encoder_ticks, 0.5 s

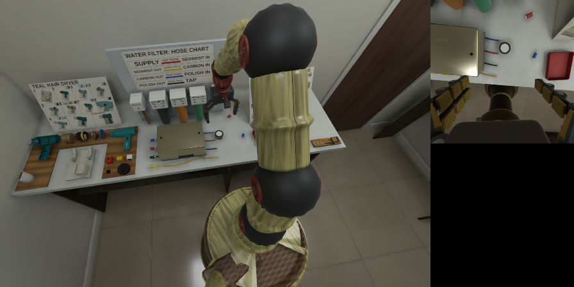R joints 20 7 29 100 0 45 -5, 513 -175 277, -1 0 -100, -26 -97 0, 127. Torso joints 411. Head -32 59. Camera 35 154 987, 44 -27 -86, -52 -85 0
2276,2128,2373,3186,2048,2555,1993,127,411,1689,2718

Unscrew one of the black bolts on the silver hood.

2225,2174,2394,3161,2052,2508,2671,67,411,1689,2718
